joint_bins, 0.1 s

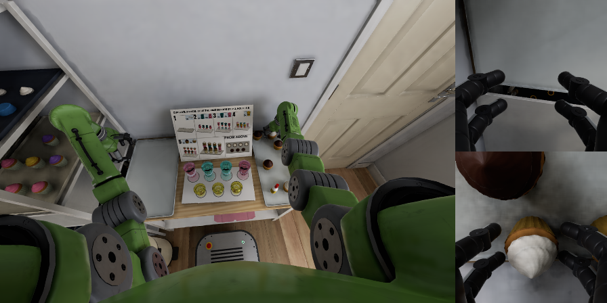R joints 15 47 7 28 27 -83 -82, 698 -348 33, 22 0 -97, 0 100 0, 62, tips 19 -39 146, 18 39 146, -18 39 147, -18 -39 147. L joints 29 -7 78 50 63 -143 30, 510 406 229, 21 0 -98, -98 0 -21, 57, tips 18 36 147, 18 -36 147, -18 -36 147, -18 36 147. Torso joints 732. Base. Camera 105 -7 786, 54 -5 -84, -9 -100 0

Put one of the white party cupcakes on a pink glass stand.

128 131 124 125 127 132 126 127 128 128 128 128 128 128 128 128 128 128 128 128 128 128 128 128 128 128 128 114 128 128 128 128 128 128 128 128 128 128 128 128 128 128 128 128
